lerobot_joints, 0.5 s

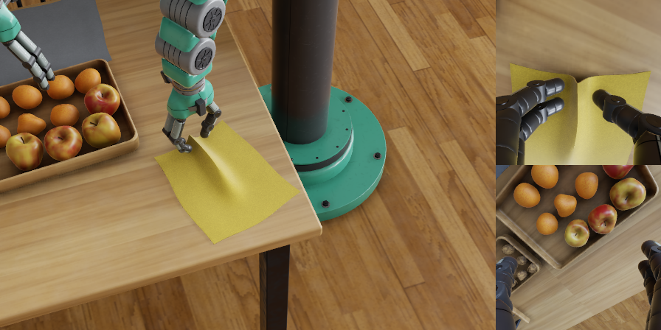R joints 3 17 10 9 -13 31 -105, 706 -433 233, 0 0 -100, 9 100 0, 126, tips 0 -75 146, 12 74 147, -12 74 147. L joints -25 19 -5 16 6 20 -13, 632 -128 31, 0 0 -100, -74 68 0, 29, tips 0 23 145, 12 -22 147, -12 -23 146. Camera 1632 198 1259, -61 -13 -78, -19 98 -2
{"right_j1.pos": 3.1, "right_j2.pos": 16.6, "right_j3.pos": 10.1, "right_j4.pos": 8.6, "right_j5.pos": -12.9, "right_j6.pos": 31.3, "right_j7.pos": -104.7, "right_grip.pos": 100, "right_thumb_x.pos": 0.0, "right_thumb_y.pos": -74.9, "right_thumb_z.pos": 145.6, "right_index_x.pos": 11.5, "right_index_y.pos": 73.6, "right_index_z.pos": 146.7, "right_middle_x.pos": -11.5, "right_middle_y.pos": 73.6, "right_middle_z.pos": 146.7, "left_j1.pos": -24.8, "left_j2.pos": 18.5, "left_j3.pos": -4.8, "left_j4.pos": 16.1, "left_j5.pos": 6.2, "left_j6.pos": 19.8, "left_j7.pos": -13.0, "left_grip.pos": 23, "left_thumb_x.pos": 0.0, "left_thumb_y.pos": 23.5, "left_thumb_z.pos": 145.2, "left_index_x.pos": 11.5, "left_index_y.pos": -22.4, "left_index_z.pos": 146.5, "left_middle_x.pos": -11.5, "left_middle_y.pos": -22.6, "left_middle_z.pos": 146.5}

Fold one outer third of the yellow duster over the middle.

{"right_j1.pos": 3.1, "right_j2.pos": 16.6, "right_j3.pos": 10.1, "right_j4.pos": 8.6, "right_j5.pos": -12.9, "right_j6.pos": 31.3, "right_j7.pos": -104.7, "right_grip.pos": 100, "right_thumb_x.pos": 0.0, "right_thumb_y.pos": -74.9, "right_thumb_z.pos": 145.6, "right_index_x.pos": 11.5, "right_index_y.pos": 73.6, "right_index_z.pos": 146.8, "right_middle_x.pos": -11.5, "right_middle_y.pos": 73.6, "right_middle_z.pos": 146.8, "left_j1.pos": -22.5, "left_j2.pos": 18.1, "left_j3.pos": -6.9, "left_j4.pos": 15.9, "left_j5.pos": 9.0, "left_j6.pos": 20.5, "left_j7.pos": 34.3, "left_grip.pos": 29, "left_thumb_x.pos": 0.0, "left_thumb_y.pos": 27.8, "left_thumb_z.pos": 144.7, "left_index_x.pos": 11.5, "left_index_y.pos": -26.9, "left_index_z.pos": 146.2, "left_middle_x.pos": -11.5, "left_middle_y.pos": -26.6, "left_middle_z.pos": 146.5}
